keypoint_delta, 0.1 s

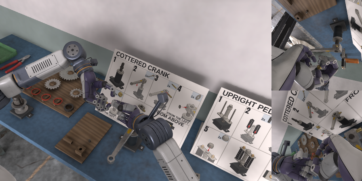R -24 552 503, -88 0 47, 33 71 62, 1, tips 19 34 106, 19 56 108, 7 45 62, -10 42 56, -22 42 51. L -22 547 499, 88 1 -47, 28 -82 51, 13, tips 17 -27 106, 17 -66 107, 7 -43 74, -10 -40 66, -22 -40 59. Base. Camera 775, 7 70 71, 99 -10 0

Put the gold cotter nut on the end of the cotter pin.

R500500500501503503498497497t501505498i501493496m500500500r500500500l501499501 L502498498503498504500506500t500499500i500500500m500500500r500500500l500500499 B500500500
